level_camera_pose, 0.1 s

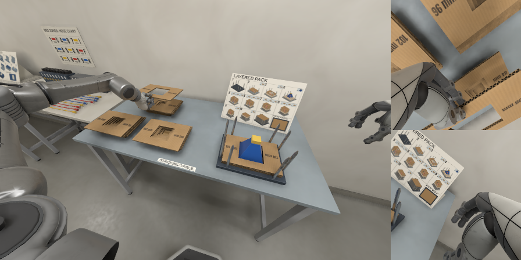R 550 289 318, 1 100 8, 33 -8 94, 56, tips 13 15 134, 26 87 135, 7 87 135, -11 43 71. L -267 373 710, 29 15 94, 5 -99 15, 2, tips 16 -36 134, 25 -53 135, 6 -54 134, -11 -46 60. Base. Head 14 41. Camera 553, 0 66 75, 100 0 0
R637572330501600508533492594056t500500500i500500500m500500500r500500500 L433593427529515594505401515002t500500500i500500500m500500500r500500500 B500500500 E500500

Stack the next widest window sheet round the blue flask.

Rm500499500 L439592415529516594505401515000t502477492i497508496m500506497r500501501 E499500
